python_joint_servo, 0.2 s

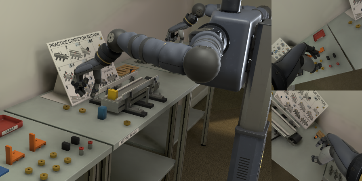R joints 76 108 -76 127 85 -52 14, 383 -430 225, 1 0 -100, 99 15 1, 22, tips 15 21 124, 15 73 125, 7 44 74, -10 40 66, -21 39 60. L joints 78 107 -77 131 73 -57 36, 386 431 225, 1 -1 -100, -100 -10 -1, 21, tips 15 -28 125, 24 -65 125, 6 -64 125, -10 -40 66, -21 -39 60. Torso joints 751. Base. Camera -244 1506 684, 37 -87 -33, -91 -41 7
right.servo_j([1.335, 1.883, -1.328, 2.218, 1.489, -0.910, 0.249])
right.gripper.move(0.022)
right.move_thumb(0.015, 0.021, 0.124)
right.move_index(0.015, 0.073, 0.125)
right.move_middle(0.007, 0.044, 0.074)
right.move_ring(-0.010, 0.040, 0.066)
right.move_little(-0.021, 0.039, 0.060)
left.servo_j([1.355, 1.864, -1.339, 2.281, 1.276, -0.997, 0.631])
left.gripper.move(0.021)
left.move_thumb(0.015, -0.028, 0.125)
left.move_index(0.024, -0.065, 0.125)
left.move_middle(0.006, -0.064, 0.125)
left.move_ring(-0.010, -0.040, 0.066)
left.move_little(-0.021, -0.039, 0.060)
torso.move(0.751)
base.move(0.000, 0.000, 0.000)

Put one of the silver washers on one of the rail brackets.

right.servo_j([1.336, 1.889, -1.330, 2.220, 1.494, -0.907, 0.244])
right.move_thumb(0.015, 0.020, 0.124)
left.servo_j([1.356, 1.867, -1.337, 2.286, 1.277, -1.000, 0.631])
left.move_index(0.023, -0.064, 0.125)
left.move_ring(-0.010, -0.041, 0.066)
base.move(0.041, 0.000, -0.006)
